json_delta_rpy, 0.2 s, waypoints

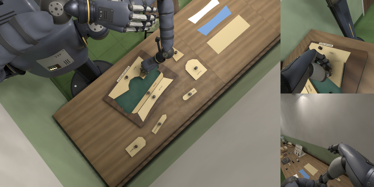R 211 352 699, -25 73 -64, 79 54 30, 96, tips 15 -12 123, 21 106 124, 4 106 125, -13 107 122, -28 104 102. L 209 416 51, 0 -2 -100, 10 99 -2, 10, tips 16 -35 124, 22 -59 125, 3 -60 125, -12 -55 122, -28 -57 109. Camera 524 212 1181, -15 8 -99, 43 91 1

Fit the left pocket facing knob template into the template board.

{"right": {"position": {"x": -0.5, "y": -0.6, "z": 0.2}, "thumb": {"thumb_x": -0.1, "thumb_y": 0.0, "thumb_z": 0.0}}, "left": {"position": {"x": -0.9, "y": -0.5, "z": -4.9}, "rotation": {"roll": 0.0, "pitch": 0.0, "yaw": 0.1}, "grip": 0.00, "thumb": {"thumb_x": 1.1, "thumb_y": -14.2, "thumb_z": -4.5}, "index": {"index_x": -1.2, "index_y": 9.8, "index_z": -3.6}, "middle": {"middle_x": 1.0, "middle_y": 6.2, "middle_z": -2.8}, "ring": {"ring_x": 0.0, "ring_y": -0.4, "ring_z": 0.0}, "little": {"little_x": 0.1, "little_y": 0.0, "little_z": 0.0}}}
